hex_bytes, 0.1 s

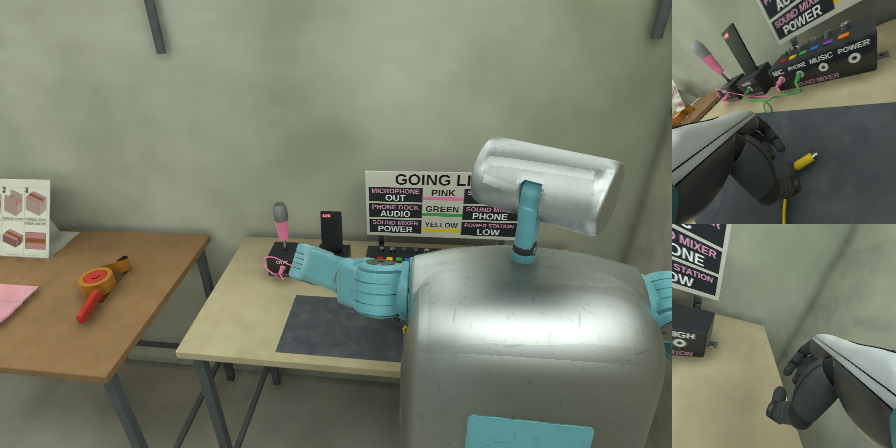R 614 851 998, -9 94 33, 70 -17 69, 11, tips 17 29 106, 17 66 108, 6 43 74. L 138 947 1016, 13 98 12, 59 2 -80, 9, tips 17 -30 106, 18 -65 108, 6 -43 74. Base. Camera 967, -3 51 86, 100 6 0

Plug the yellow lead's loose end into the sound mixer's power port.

800800800800800800E31800800800800800800800800800800800800800800800E6A800800800800800800800800800800800800
